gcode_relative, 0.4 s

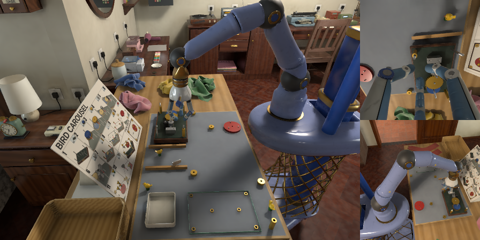R 554 93 123, 2 1 -100, 82 -58 1, 26, tips 0 -21 146, 18 11 147, -18 10 146. Base. Camera 556 849 648, 0 -81 -58, -100 2 -3

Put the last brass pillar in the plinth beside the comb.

G91 G1 X-51.8 Y88.6 Z-0.7 A-0.2 B0.0 C3.5 S26.8
M100 (thumb) 0.0 -0.9 0.0
